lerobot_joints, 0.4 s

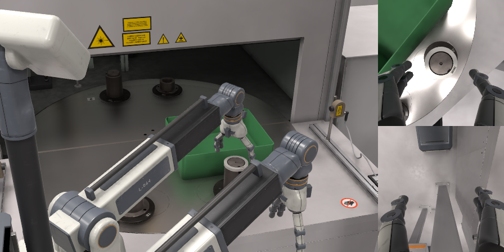R joints -26 110 162 0 -110 -64, 545 67 254, 0 0 -100, 0 100 0, 126, tips 0 -75 146, 12 74 147, -12 74 147. L joints 36 101 190 -1 -89 94, 577 552 177, 16 13 -98, 64 -77 0, 112, tips 0 65 145, 12 -64 146, -12 -64 147. Torso joints 692. Camera 55 -813 1113, 22 84 -50, 97 -25 1
{"right_j1.pos": -25.6, "right_j2.pos": 109.9, "right_j3.pos": 161.8, "right_j4.pos": -0.2, "right_j5.pos": -109.9, "right_j6.pos": -64.4, "right_grip.pos": 100, "right_thumb_x.pos": 0.0, "right_thumb_y.pos": -74.9, "right_thumb_z.pos": 145.6, "right_index_x.pos": 11.5, "right_index_y.pos": 73.6, "right_index_z.pos": 146.7, "right_middle_x.pos": -11.5, "right_middle_y.pos": 73.6, "right_middle_z.pos": 146.7, "left_j1.pos": 35.6, "left_j2.pos": 100.9, "left_j3.pos": 190.0, "left_j4.pos": -1.0, "left_j5.pos": -89.0, "left_j6.pos": 94.2, "left_grip.pos": 89, "left_thumb_x.pos": 0.0, "left_thumb_y.pos": 65.2, "left_thumb_z.pos": 145.2, "left_index_x.pos": 11.5, "left_index_y.pos": -64.0, "left_index_z.pos": 146.5, "left_middle_x.pos": -11.5, "left_middle_y.pos": -64.0, "left_middle_z.pos": 146.6, "t1.pos": 691.7}

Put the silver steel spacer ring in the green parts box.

{"right_j1.pos": -25.6, "right_j2.pos": 109.9, "right_j3.pos": 161.8, "right_j4.pos": -0.2, "right_j5.pos": -109.9, "right_j6.pos": -64.4, "right_grip.pos": 100, "right_thumb_x.pos": 0.0, "right_thumb_y.pos": -74.9, "right_thumb_z.pos": 145.6, "right_index_x.pos": 11.5, "right_index_y.pos": 73.6, "right_index_z.pos": 146.8, "right_middle_x.pos": -11.5, "right_middle_y.pos": 73.6, "right_middle_z.pos": 146.8, "left_j1.pos": 35.6, "left_j2.pos": 99.5, "left_j3.pos": 190.2, "left_j4.pos": -1.0, "left_j5.pos": -87.6, "left_j6.pos": 94.3, "left_grip.pos": 80, "left_thumb_x.pos": 0.0, "left_thumb_y.pos": 56.3, "left_thumb_z.pos": 146.2, "left_index_x.pos": 11.5, "left_index_y.pos": -57.4, "left_index_z.pos": 147.5, "left_middle_x.pos": -11.5, "left_middle_y.pos": -57.4, "left_middle_z.pos": 147.6, "t1.pos": 691.7}
